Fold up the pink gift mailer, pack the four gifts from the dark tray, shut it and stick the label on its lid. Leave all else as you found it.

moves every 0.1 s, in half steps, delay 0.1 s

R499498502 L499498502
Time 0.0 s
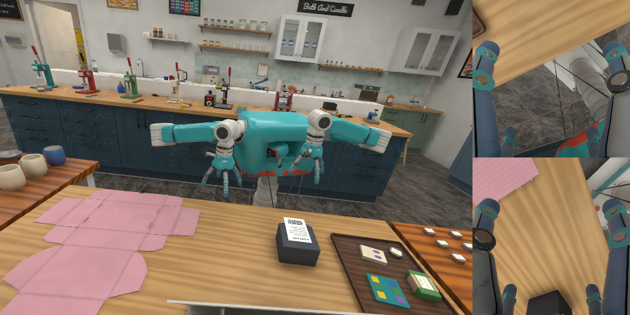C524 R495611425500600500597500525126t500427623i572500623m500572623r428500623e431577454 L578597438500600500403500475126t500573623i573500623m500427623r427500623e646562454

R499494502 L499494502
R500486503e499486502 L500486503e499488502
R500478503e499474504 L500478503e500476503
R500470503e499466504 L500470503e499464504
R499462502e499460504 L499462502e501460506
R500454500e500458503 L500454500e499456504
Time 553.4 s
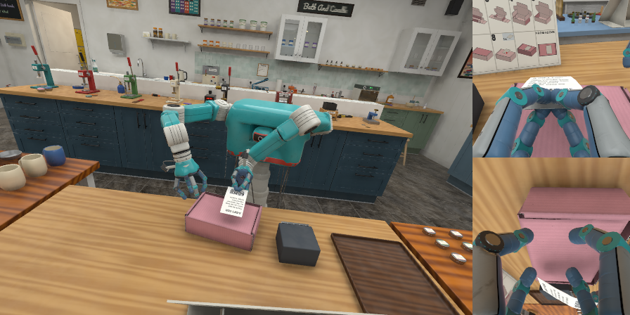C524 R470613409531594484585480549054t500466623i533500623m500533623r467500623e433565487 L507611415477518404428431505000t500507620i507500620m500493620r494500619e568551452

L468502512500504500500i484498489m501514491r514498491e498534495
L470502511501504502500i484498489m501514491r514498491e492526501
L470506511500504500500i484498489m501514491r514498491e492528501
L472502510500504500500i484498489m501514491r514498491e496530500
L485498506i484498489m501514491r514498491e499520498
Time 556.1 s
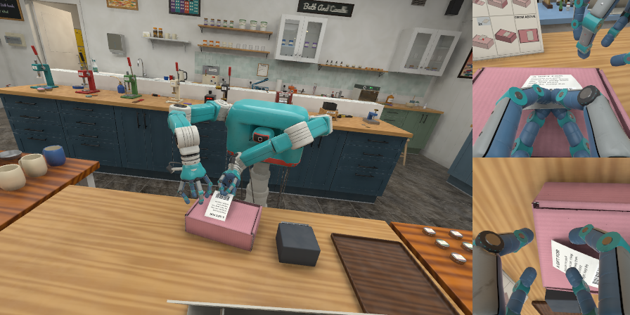C524 R476614401518597481587493548054t500466623i533500623m500533623r467500623e444562480 L497620419474524407427432503000t500507620i507500620m500493620r494500619e567563451

R526502480496500515500 L502502504508500499500i484498489m501514491r514498491
R525504487497500512500t500499500i501500500m500501500r499500500 L502502504508500499500i484498489m501514491r514498491
R523508492498502510500 L501502502505500498500i484498489m501514491r514498491
R523508492498502510500i502500500m500502500r498500500 L501500502505500498500i484498489m501514491r514498491
R523508492498500510500t500499500r499500500 L502500504505500498500i484498489m501514491r514498491
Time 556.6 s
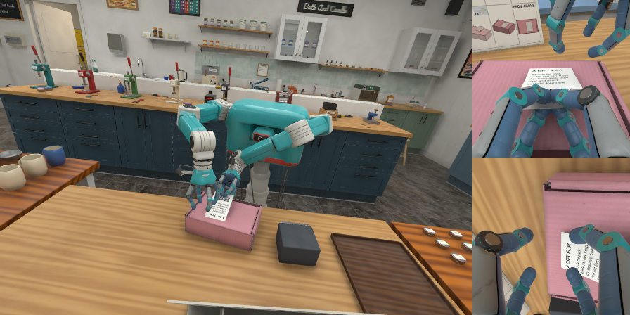C524 R482616397506598479588505547055t500466623i534500623m500534623r466500623e454562476 L497621420474531408426433498000t500507620i507500620m500493620r494500619e567561451

R525506491498500510500t500499500r499500500 L502500504506500499500i484498489m501514491r514498491
R524506489498500510500i501500500m500501500r499500500 L501500502506500499500i484498489m502514491r514498491
R522506490498502510500t500499500i501500500m500501500r498500500 L501500502505500498500i484498489m502514491r514498491
R522508490498502510500t500499500i501500500m500501500 L501500502i484498489m502514491r514498491
R522506490498500510500 Li484498489m502514491r514498491
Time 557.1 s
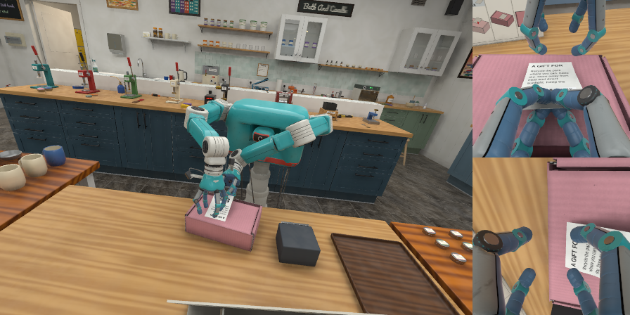C524 R488619393497597477587513547058t500464623i536500623m500536623r464500623e463562473 L497622420475536410425434495000t500507620i507500620m500493620r494500619e568561450

R515502495499500507500 Li484498489m502514491r514498491
R506498499 Li484498489m502514491r514498491
Li484498489m502514491r514498491
Li484498489m502514491r514498491
R501498502 Li484498489m502514491r514498491
R499504503 Li484498488m502514490r514498490
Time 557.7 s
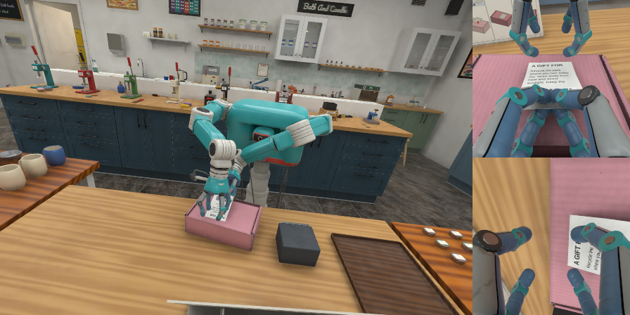C524 R490619393494597477587516547059t500464623i536500623m500536623r463500623e466563472 L497622420475536410425434495000t500507620i507500620m500493620r494500619e568561450

R499508503 Li484498488m502514490r514498490
R501510502 Li484498489m502514491r514498491
R502512504 Li484498489m502514491r514498491
R502512504 Li484498489m502514491r514498491
R501510502 Li484498489m502514491r514498491
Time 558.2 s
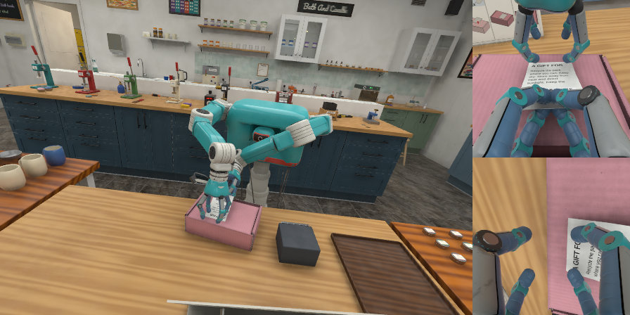C524 R490623393494597477587516547059t500464623i536500623m500536623r463500623e466565472 L497622420475536410425434495000t500507620i507500620m500493620r494500619e568561450

R501508502 Li484498489m502514491r514498491
R499506503 Li484498489m502514491r514498491
R499502503 Li484498489m502514491r514498491
R502502504 Li484498489m502514491r514498491
R502504504i501500500 Li484498488m502514490r514498490
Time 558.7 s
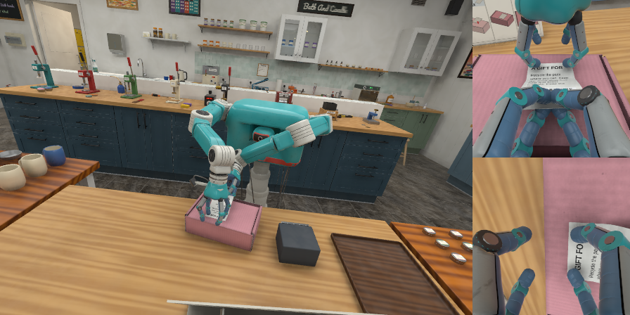C524 R490625393494597477587516547058t500464623i536500623m500536623r463500623e466566472 L497622420475536410425434495000t500507620i507500620m500493620r494500619e568561450

R501504502 Li484498488m502514490r514498490
R501504502m500501500 Li484498488m502514490r514498490
Lt500493496i482498487m502515490r515498489
Ri502500501 Lt500494497i484498489m502514491r514497491
R501504502 Li484498489m502514491r514497491
Rm500502501 Lt500496497i487498491m501510493r511498493
Lt500499499i496499498m500504498r504499498
Lt500501500i501500500m500499500r499500500
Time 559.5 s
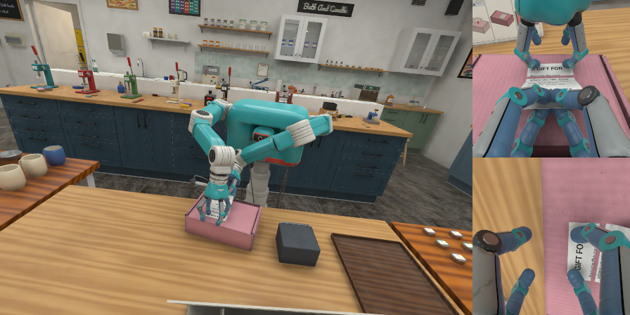C524 R490625393494597477587516547058t500464623i536500623m500536623r463500623e466566472 L497622420475536410425434495001t500507620i507500620m500493620r494500619e568561450

Lt500502500i502500500m500498500r498500500
Ri503500502 Lt500503500i503500500m500497500r497500500
Lt500502500i502500500
Lr499500500
Ri504500501m500503501
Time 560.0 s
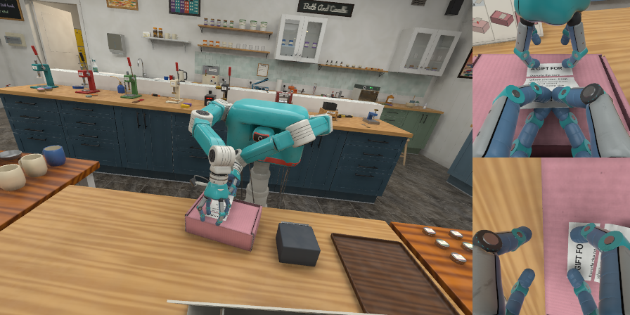C524 R490625393494597477587516547059t500464623i535500623m500536623r463500623e466566472 L497622420474536410425434495006t500511620i510500620m500492619r490500620e568561451

Lm500498501
Lm500497501
Ri505500501 L501496502
L504492509
L508488518m500497501
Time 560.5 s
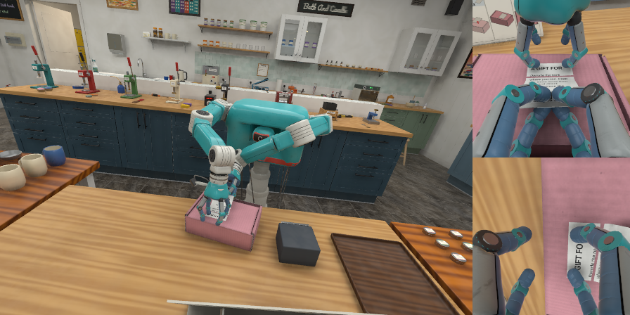C524 R490625393494597477587516547059t500464623i535500623m500536623r463500623e466566472 L497622420475536410425434495007t500511620i510500620m500490620r490500620e568561450

L508486523
Ri504500501 L506486528t500501500i501500500m500499499
L507486534m500500499r502500498
L509484540t500502500i502500500m500500499r502500497
Ri501500501m500501500 L509482540r500500498
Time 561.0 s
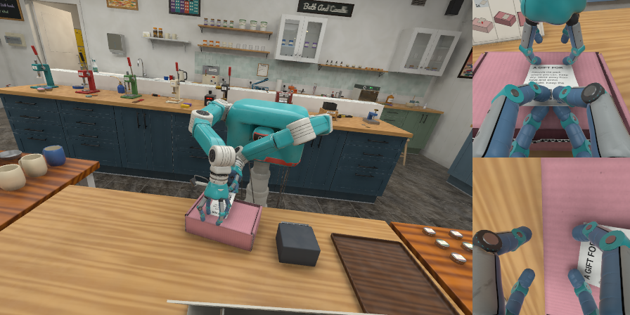C524 R490625393494597477587516547060t500464623i538500623m500537624r463500623e466566472 L499619427475535410425434495011t500511620i511500620m500487620r489500620e568559451

L508482538t500503501i503500501m500498501r497500500
L510482537t500505502i505500502m500496502r493500502
L509482535t500505502i506500502m500495502r491500503
Rm500500499 L506488524t500505502i506500502m500495502r490500504e498504501
Ri500500501 L501494508r492500503
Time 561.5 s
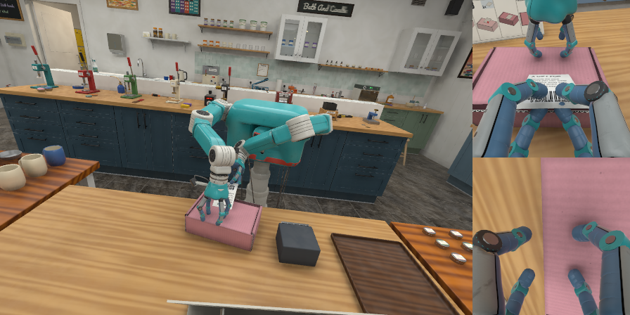C524 R490625393494597477587516547060t500464623i538500623m500537623r463500623e466566472 L502615437474536410425434495020t500517622i516500622m500484622r483500621e567557452

Lm500497501r494500503
Ri500500501m500499501
Rm500499501
Ri501500500
L500498500i501500500r501500500
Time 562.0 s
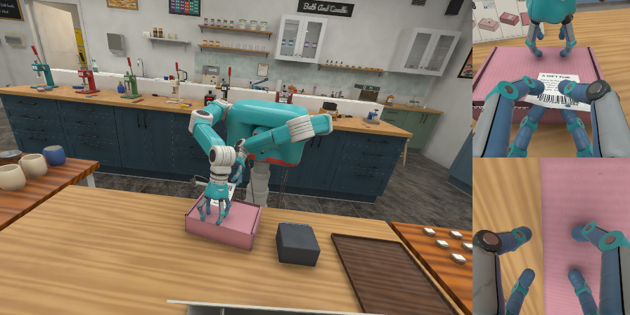C524 R490625393494597477587516547060t500464623i537500623m500537623r463500623e466566472 L502615437475535410425434495026t500519623i519500623m500480623r476500624e567557452

Ri501500500m500499500 Lr502500500
Ri500500501 L500498500r503500499
Lr503500499
L500498500r503500499
hold
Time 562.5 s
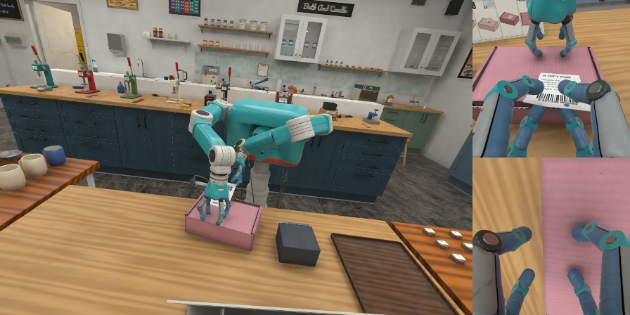C524 R490625393494597477587516547059t500464623i537500623m500537623r463500623e466566472 L502615437475536410425434495026t500519623i520500623m500480623r479500624e567557452

Ri499500500 Lr502500499
hold
hold
Lr501500500
R500500500 L500498500502500499500t500499500i499500500
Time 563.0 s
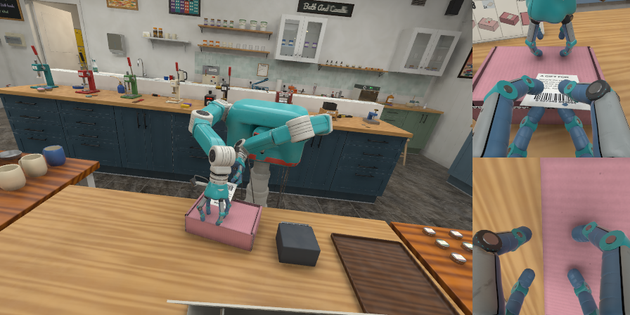C524 R490625393494597477587516547059t500464623i537500623m500536623r463500623e466566472 L502615437475536410425434495026t500519623i520500623m500480623r481500623e567557452

R500492500 L497498499506502499500t500495498i494500498m500505498r505500498e504490498
R502482499 L496498500508504499500t500494498i491500497m500508497r508500497e505486498
R502474499 L496498500507504497500t500494497i491500496m500509496r508500496e505490498
R502476505502500499500i499500500r501500500 L496502502507504497500t500497499i496500498m500505498r504500498e505496498
R501482513507500497500 L496502502510506498500t500498499i498500499m500503499r502500499
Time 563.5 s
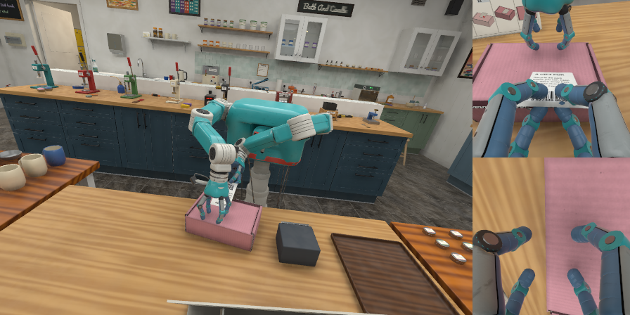C524 R490622393494597477587516547059t500464623i536500623m500536623r463500623e466564472 L501616437473541413423436493012t500513621i512500620m500488620r488500620e568555451

R504484518512500497500t500503499i497500499m500497499r503500499 L496498502508504499500t500501500i501500500m500500501r500500501
R507484521514500496500t500501500i499500500m500499500r501500500 L497500503t500500499i499500500m500501500r501500500
R509486525515500495500t500502500i498500500m500498500r502500500 Lt500498499i497500499m500502499r503500499
R505486522515500495500t500505499i493500499m500493499r507500499 L499500503t500497500r503500499
R505486522515500495500t500501500i499500500m500499500r502500500 Lt500498500
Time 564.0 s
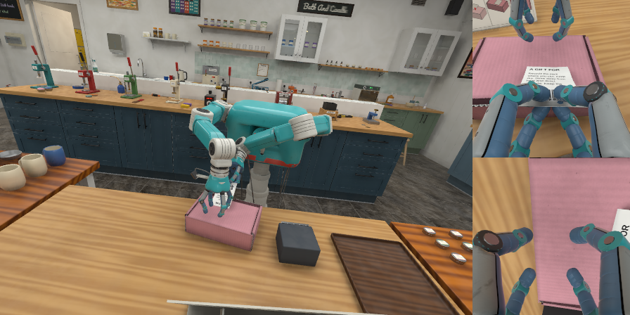C524 R491619398498599489587507548055t500466623i534500623m500534623r466500623e467563472 L500617437472545415423437492009t500512620i510500619m500490619r490500619e569555451

R505486522515500495500 L501498502t500499500m500502500
R504486520514500496500i502500501m500502501 Lt500499500i499500500m500502500r502500500
R503492512508500499500
Rr499500500 Lt500499500i498500500
Lt500498500m500502499r502500499
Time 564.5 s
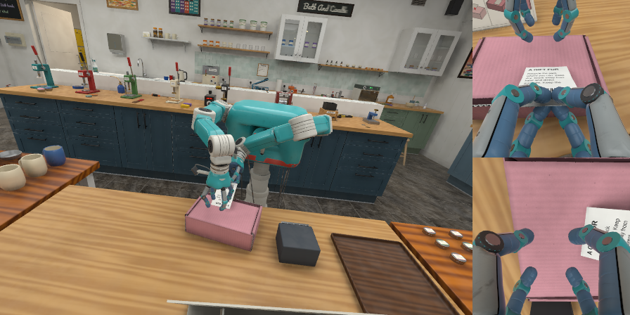C524 R492616403501600500588499548053t500467623i533500623m500533623r468500623e469563472 L500617437472545415423437492006t500510620i509500619m500491619r492500620e569555451

Lt500499500i499500500m500501500r501500500
Lt500500501i500500501m500500501r499500501
Lr500500501
Lm500501500
Lm500501500
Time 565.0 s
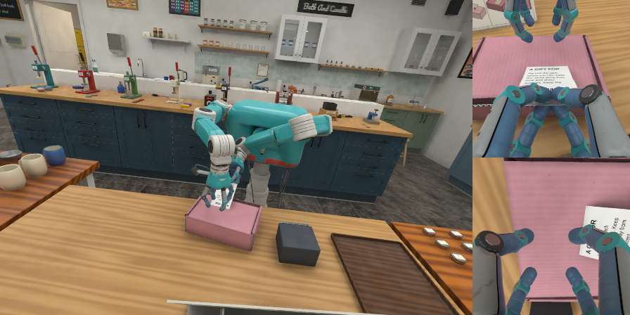C524 R492616403501600500588499548053t500467623i533500623m500533623r467500623e469563472 L500617437472545415423437492006t500510621i509500620m500490620r491500620e569555451

L502498504t500499499i499500499m500502499r501500499
Lt500498499i498500499m500503499r502500499
Lt500499500m500502500r501500500
Lr501500500
L499496498496500500500t500499500
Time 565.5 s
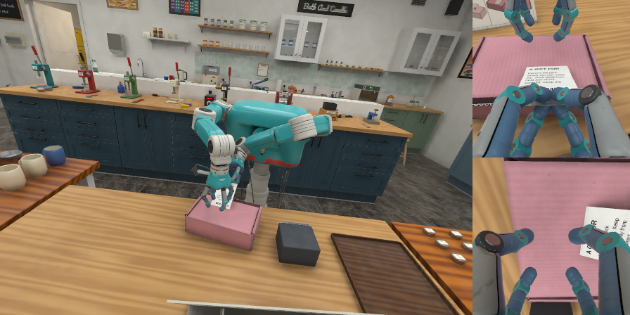C524 R492616403501600500588499548053t500467623i533500623m500533623r467500623e470563472 L500617437472545415423437492005t500509621i509500620m500491621r491500621e569555451

L498494496490500502500m500503499r502500499
L498492495488500503500t500498499i497500499
L499494492487500501500r503500498
L497496484492498501500
L495500474t500499500m500502499r502500500
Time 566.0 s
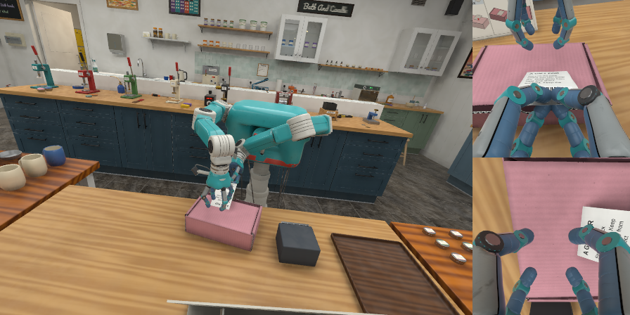C524 R492616403501600500587499548053t500467623i533500623m500533623r467500623e470563472 L500616435471537412424436498004t500509621i508500620m500492621r492500620e567556452

L493502470498500501500
L495502469
L494500472i498500499r502500498
L493500470
L492500468498500501500
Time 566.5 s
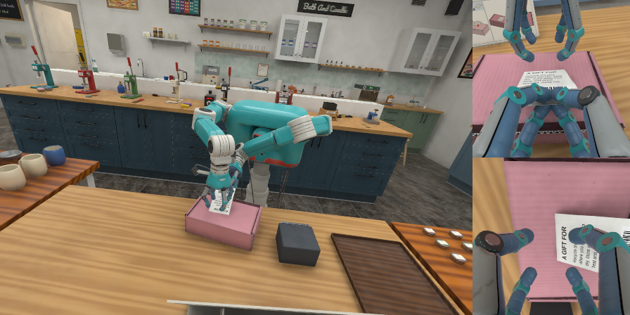C524 R492616403501600500587499548053t500467623i533500623m500533623r467500623e469563472 L498617427471536411424435498004t500509622i508500621m500492621r492500621e568557450

L493502470r502500499
L496504482
L499504494498500501500
L500504500
L500504500
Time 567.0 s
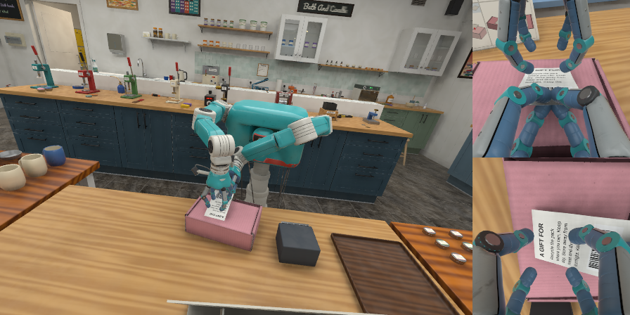C524 R492616403501600500588499548053t500467623i533500623m500533623r467500623e469563472 L496619421471535411424435499004t500509622i508500621m500492621r491500621e569559450

hold
hold
L501498502
hold
hold
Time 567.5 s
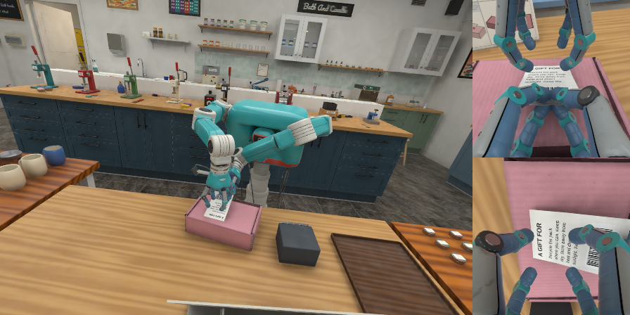C524 R492616403501600500588499548053t500467623i533500623m500533623r467500623e469563472 L496620421471535411424435499004t500509622i508500621m500492621r491500621e569560450

R501498502 L501500502
R502500504 L501504502504498498500
R502502505 L501506502505498498500
R502504505 L501506502505498498500
R500508504 L501506502505498498500
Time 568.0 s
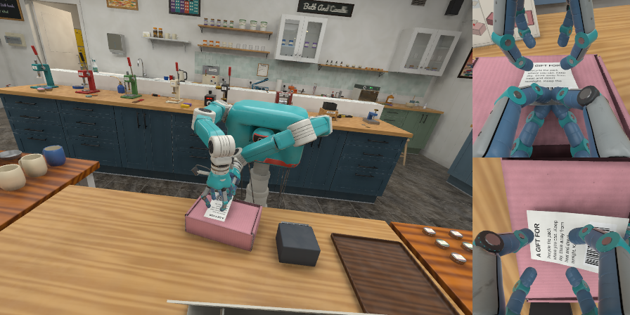C524 R493617403501600500587499548053t500467623i533500623m500533623r467500623e469563472 L497621421473537411424436496004t500509622i508500621m500492621r491500621e569561450

R500510504 L498504501506498499500
R499512503 L498504501506500499500
R500512504 L501506502506500499500
R502512504 L503502501504500498500
R501512502 L501498502502500499500
